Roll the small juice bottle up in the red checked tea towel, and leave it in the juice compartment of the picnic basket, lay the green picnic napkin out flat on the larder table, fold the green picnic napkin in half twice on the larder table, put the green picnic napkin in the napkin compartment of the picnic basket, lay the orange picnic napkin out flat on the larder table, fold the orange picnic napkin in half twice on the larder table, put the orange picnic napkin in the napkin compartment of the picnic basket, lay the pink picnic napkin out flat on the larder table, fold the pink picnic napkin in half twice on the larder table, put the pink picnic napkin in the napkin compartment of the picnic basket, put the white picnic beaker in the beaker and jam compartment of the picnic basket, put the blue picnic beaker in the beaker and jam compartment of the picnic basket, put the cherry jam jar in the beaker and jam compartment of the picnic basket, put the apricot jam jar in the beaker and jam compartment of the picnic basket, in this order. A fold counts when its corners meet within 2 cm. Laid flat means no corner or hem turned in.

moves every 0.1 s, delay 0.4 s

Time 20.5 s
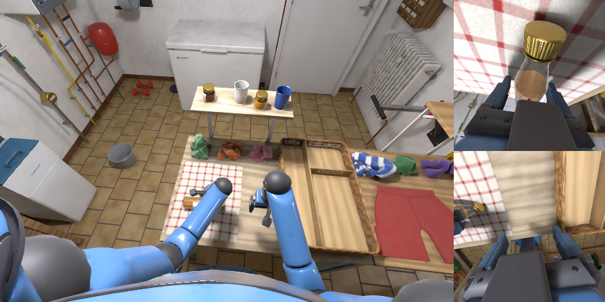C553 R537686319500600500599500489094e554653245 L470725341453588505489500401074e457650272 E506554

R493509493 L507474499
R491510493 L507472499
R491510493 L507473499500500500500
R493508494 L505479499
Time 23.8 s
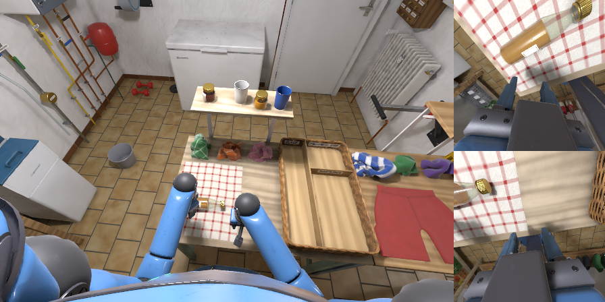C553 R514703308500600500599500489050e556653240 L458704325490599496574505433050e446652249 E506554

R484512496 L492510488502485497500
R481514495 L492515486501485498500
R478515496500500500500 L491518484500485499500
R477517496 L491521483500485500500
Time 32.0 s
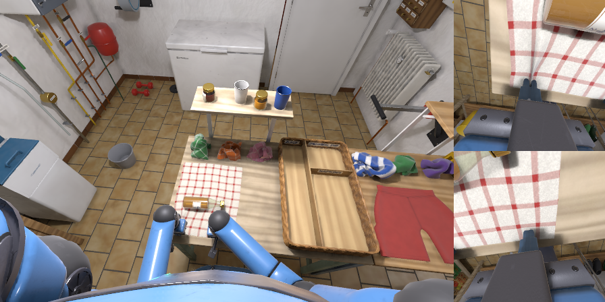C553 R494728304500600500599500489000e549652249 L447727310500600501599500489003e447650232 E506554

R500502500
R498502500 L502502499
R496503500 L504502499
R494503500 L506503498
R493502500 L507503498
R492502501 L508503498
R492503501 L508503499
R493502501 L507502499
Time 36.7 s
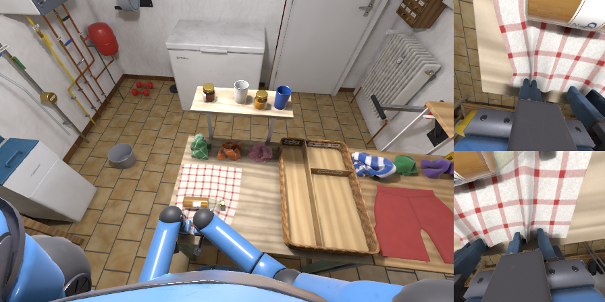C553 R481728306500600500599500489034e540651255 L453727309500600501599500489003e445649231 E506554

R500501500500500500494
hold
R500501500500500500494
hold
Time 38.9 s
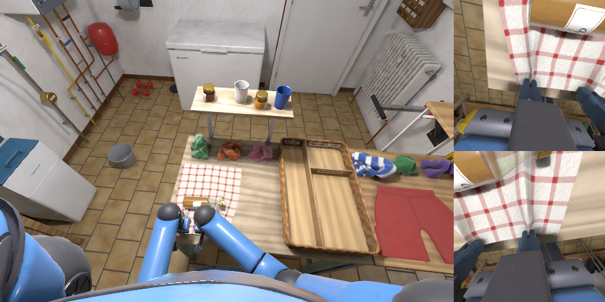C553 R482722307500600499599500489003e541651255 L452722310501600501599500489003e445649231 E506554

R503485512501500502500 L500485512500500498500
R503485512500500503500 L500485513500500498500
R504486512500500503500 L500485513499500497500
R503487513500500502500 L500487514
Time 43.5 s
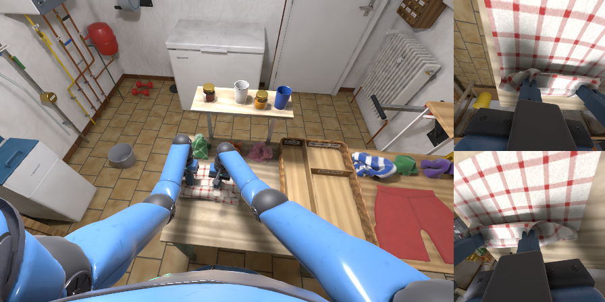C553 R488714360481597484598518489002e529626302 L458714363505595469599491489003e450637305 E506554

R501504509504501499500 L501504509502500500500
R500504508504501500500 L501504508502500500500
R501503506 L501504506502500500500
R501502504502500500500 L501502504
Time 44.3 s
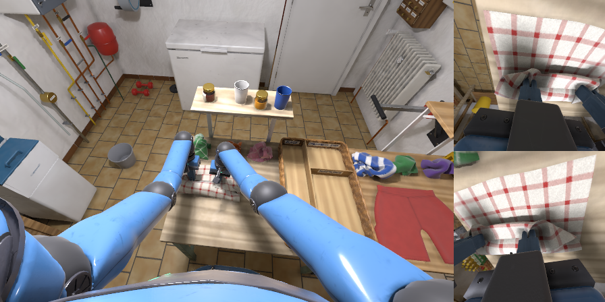C553 R489717367482598493598518489002e528622305 L459716370505596473599491489003e451633311 E506554

hold
R500500499500500500532 L500499499500500500532
hold
L500500500
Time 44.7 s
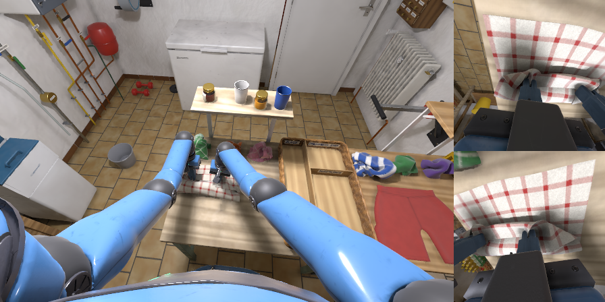C553 R489717368482598494598518489002e528621306 L459717371505596473599491489003e451632312 E506554

hold
hold
hold
hold
hold
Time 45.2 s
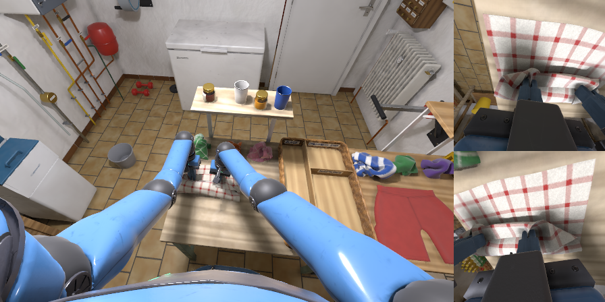C553 R489718367482598494598517489017e528621306 L459717371505596473599491489018e451632312 E506554

hold
hold
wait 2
R500499500 L500499500
R500498500 L500498500
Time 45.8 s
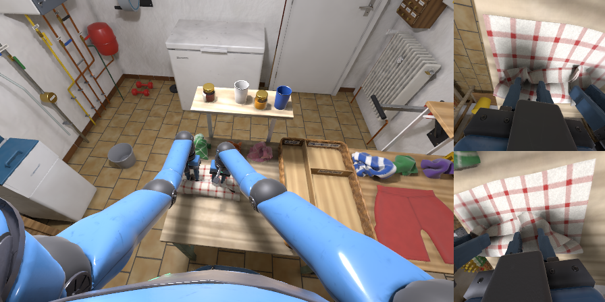C553 R489718367482598494598518489034e528621306 L459717371505596473599491489035e451632312 E506554

R500495501 L500495500
R500491501 L500491500
R500486502 L500486501
R501482502 L500482501501500500500
R503482499500500499500 L500482500502502500500
R505483495 L501485499503504500500
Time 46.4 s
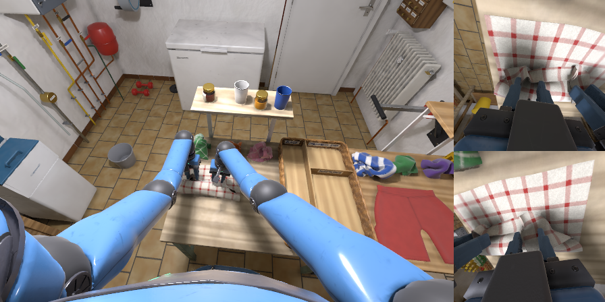C553 R489716368482598494598518489034e528622305 L459715371505596473599491489035e451633311 E506554

R508485490501500498500 L501488496505508500500
R512488486501500496500 L500490493507511500500
R514489484501501496500 L500492491509512500500
R515488483501501496500 L500493491509513500500
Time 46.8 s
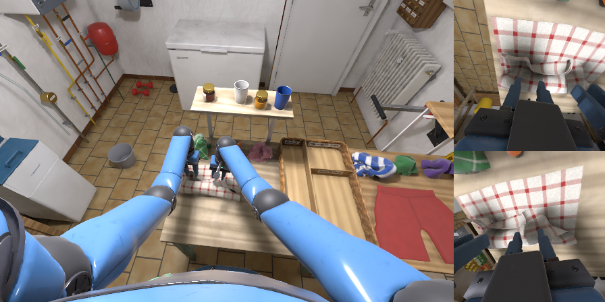C553 R490709368483598494598517489034e530627301 L459708372505597475599492486035e451635308 E506554

R516489481501500496500 L500493490509513500500
R516489482501500496500 L500493491509514500500
R515489483501500495500 L500493491509514500500
R514489484501500495500 L500493491509513500500
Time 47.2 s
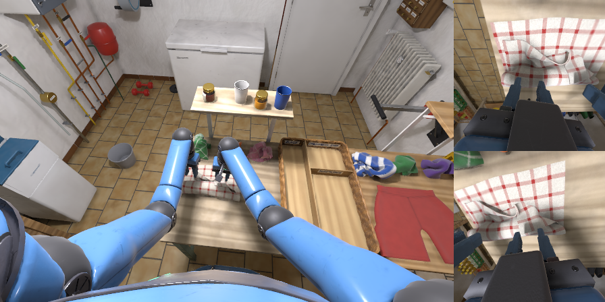C553 R495703362487599497599512488034e533635292 L459704369502599487595494469035e451641298 E506554

R515490483501500496500 L501493491510513500500
R517491482501500496500 L501494491510514501500
R519493482501500496500 L501495492508514502500
R521494483 L502497494507513502500
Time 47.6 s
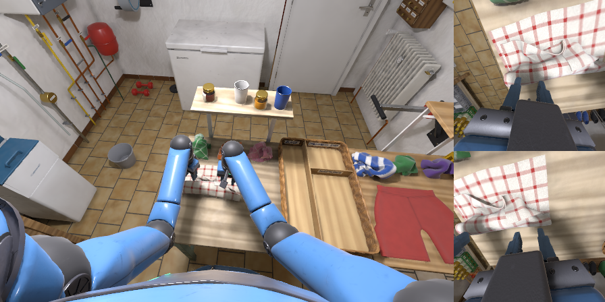C553 R502698354494600499599506489034e537642282 L459700365501600501586500449035e451647286 E506554

R524495484501500499500 L502499495507514503500
R527496484502500499500 L502500496507515504500
R529497483502500499500 L503501496506514504500
R529498483502500499500 L503501495506514504500
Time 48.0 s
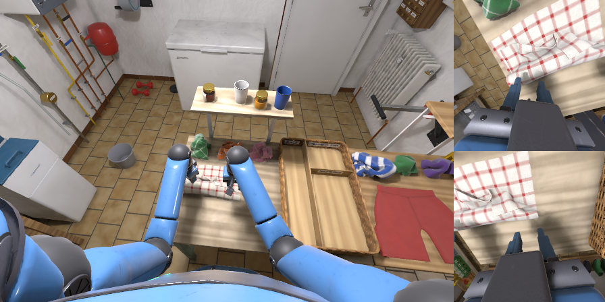C553 R510694346499600501599501489034e541646274 L460698361501599514574509433035e450650275 E506554

R529498483502500499500 L502501495506515505500
R529497483502500500500 L501501495506515505500
R529497484502500500500 L502501496506514504500
R528498484502500499500 L503500497507514504500
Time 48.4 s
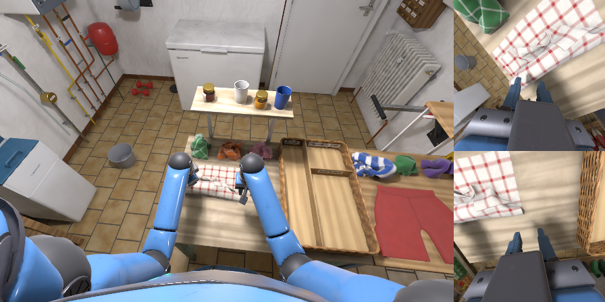C553 R522692339500600504599500488034e547650264 L461698359499597524556520420035e449652267 E506554

R529497483502500499500 L503501496507515504500
R530496483502500499500 L503501495506515505500
R529497483502500499500 L502500495506514505500
R528498484502500499500 L502500496506514504500
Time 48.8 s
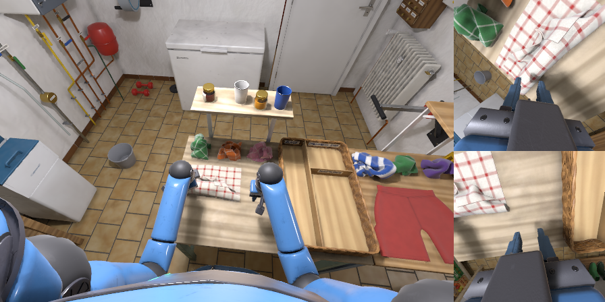C553 R535691331500600507599500489034e552652253 L462698357499594534535532412035e448652260 E506554

R527498485502500500500 L502501496506514504500
R526498486502500500500 L502501496506513504500
R522498489 L502501496505510503500
R515498492501501499500 L502500497503507502500
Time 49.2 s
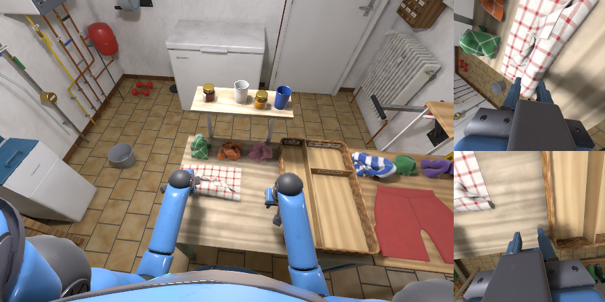C553 R550689323501599511599500489034e555653240 L463699355502590544509543410035e447653251 E506554

R508499495 L501500498502505501500
R504499498
hold
hold
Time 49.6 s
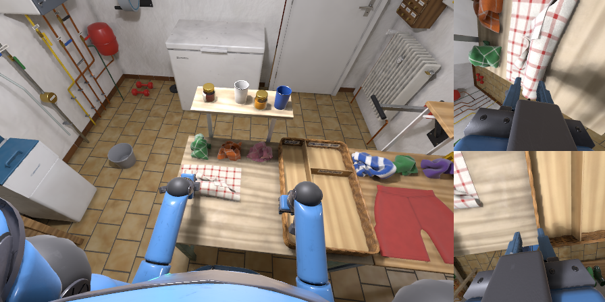C553 R559689318501599513599501489034e554652234 L464699353505587549494549413035e446652247 E506554

hold
L501501500500500500540
L501502500500500500540
L501504502499500500540
L501508503499500500540
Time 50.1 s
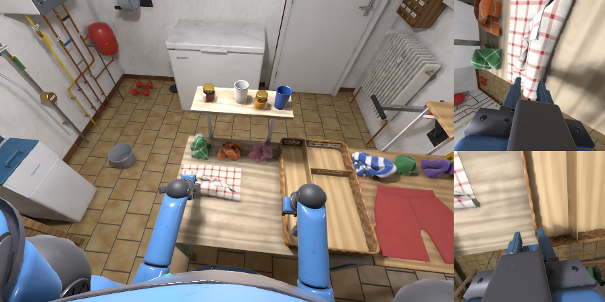C553 R560688317502599513599500488034e554652232 L464699353506586550491550414035e445652245 E506554

L503513504499500500534
L504517505499500501500
L504519505498500501500
L505519505
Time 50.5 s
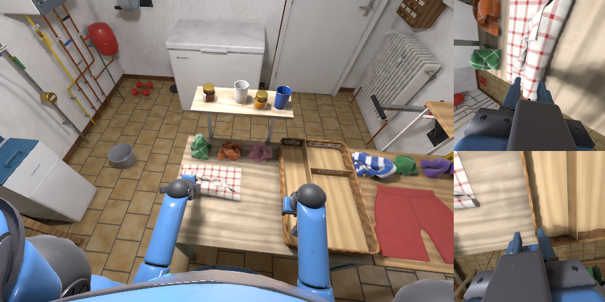C553 R560688317502599513599500488034e554652233 L465700354506587549491550414043e446652246 E506554

L504517505
L502515505499500500500
L501512505
L501511505
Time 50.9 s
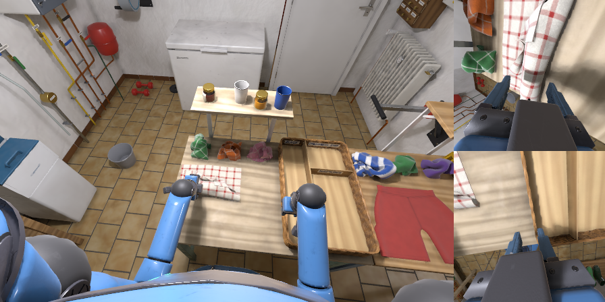C553 R560688317502599513599500488034e554652232 L466708356505588547490548413077e446653250 E506554

L501511505
L501510506
L501510506
L500510506
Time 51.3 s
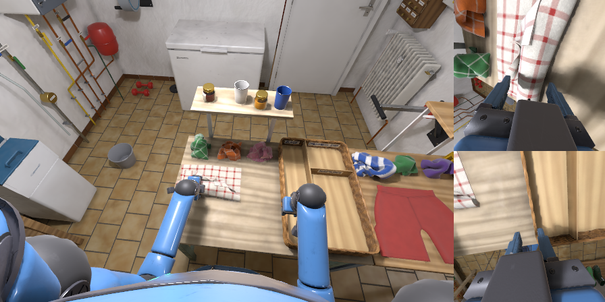C553 R560688317502599513599500488034e554652232 L467715358505588546490547412077e447653254 E506554

L500508504
L501505503
hold
L500501501
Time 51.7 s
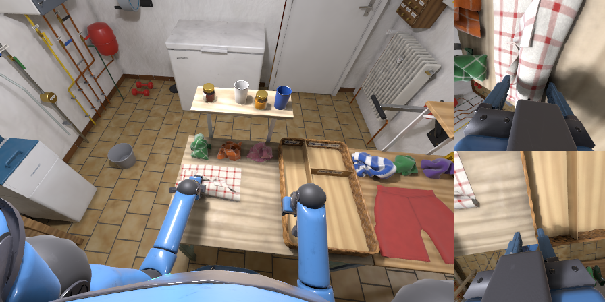C553 R560688317502599513599500488034e554652232 L468719361505588547490547412077e448653256 E506554

hold
hold
L499500499500500500494
L499499498
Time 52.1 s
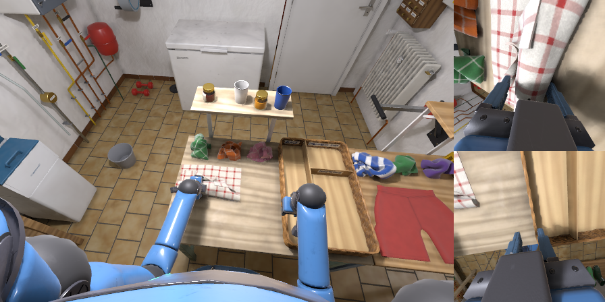C553 R560688317502599513599500488034e554652232 L468722362505588547490547412077e448653259 E506554

hold
L500500500500500500494
L500500500
L500499500500500500494
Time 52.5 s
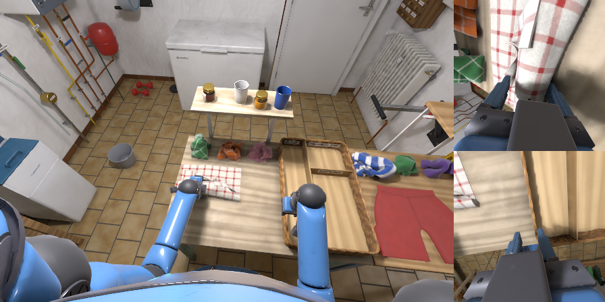C553 R560688317502599513599500488034e554652232 L468722362505588546490547412077e448653258 E506554

hold
L500500500500500500494
hold
L500500499500500500494
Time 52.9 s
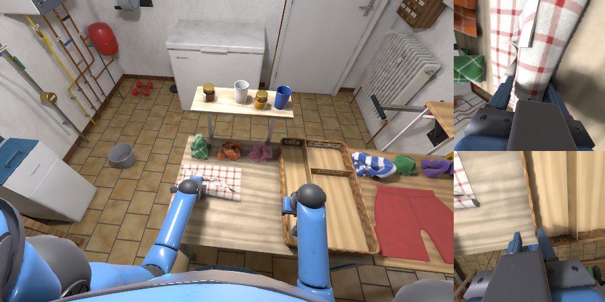C553 R560688317502599513599500488034e554652232 L468722362505588546490547412060e448653258 E506554

hold
L500501500500500500494
hold
hold
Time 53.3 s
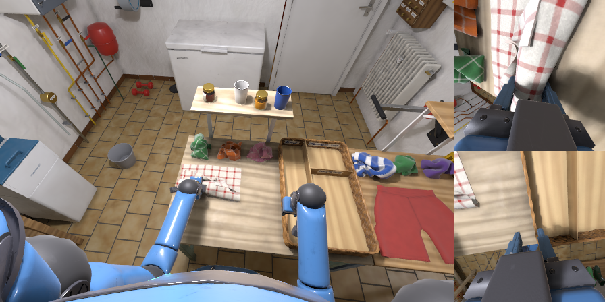C553 R560688317502599513599500488034e554652232 L468722362505588546490547412055e448653258 E506554

L500501499
L500500498497500500500
L500500496494500501500
L499500494492500501500
L499500492489500501500
L499500491486500501500
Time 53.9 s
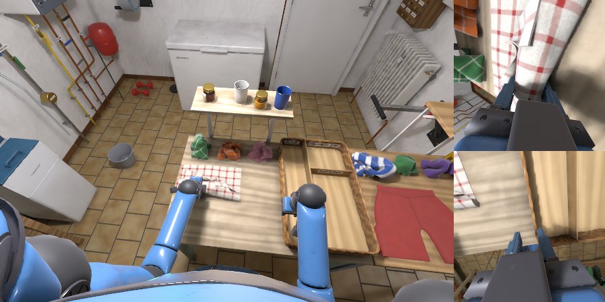C553 R560688317502599513599500488034e554652232 L468722362505589545490546411055e448653258 E506554

L499499490484500502500
L499499490483500502500
L499498491483500501500
L499498491484500501500
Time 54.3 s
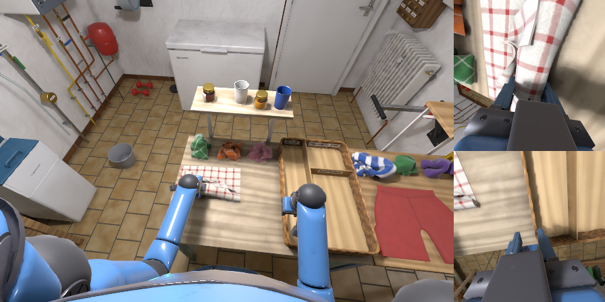C553 R560688317502599513599500488034e554652232 L467722358504595530490530405055e449652264 E506554

L499498491485500502500
L499498491485500502500
L499498491485500501500
L499498491485500501500
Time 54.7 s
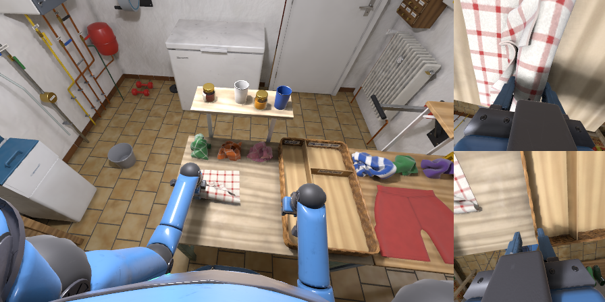C553 R560688317502599513599500488034e554652232 L467722354501600507489507401055e451651271 E506554

L499499491484500502500
L499497491483500502500
L499497491483500501500
L500498491484500501500
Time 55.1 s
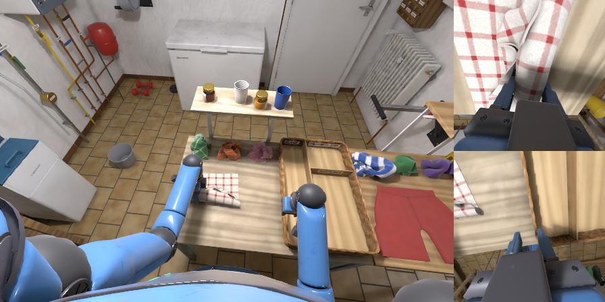C553 R560688317502599513599500488034e554652232 L466722350498599483490483402055e452648282 E506554

L500497491486500501500
L499497492488501501500
L499498494490500501500
L500498497494500501500
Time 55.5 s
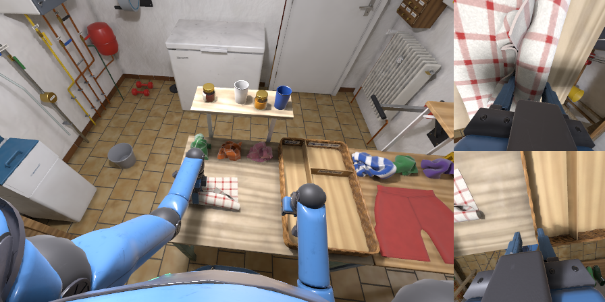C553 R560688317502599513599500488034e554652232 L466721346495589455491455411055e455641298 E506554

L500499498497500500500
hold
hold
hold
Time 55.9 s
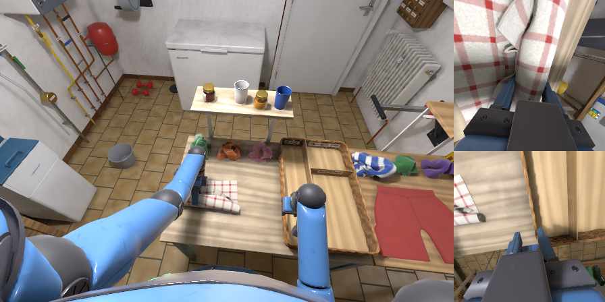C553 R560688317502599513599500488034e554652232 L466721343494582443491442419055e457635307 E506554

L500499499499500500500
hold
hold
L500499500500500500519
hold
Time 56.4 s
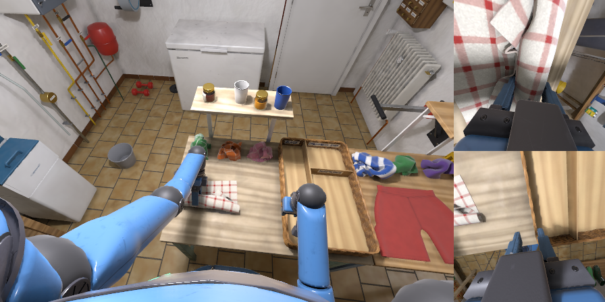C553 R560688317502599513599500488034e554652232 L466721343494581442491442419055e457635308 E506554

hold
hold
hold
L500502500
hold
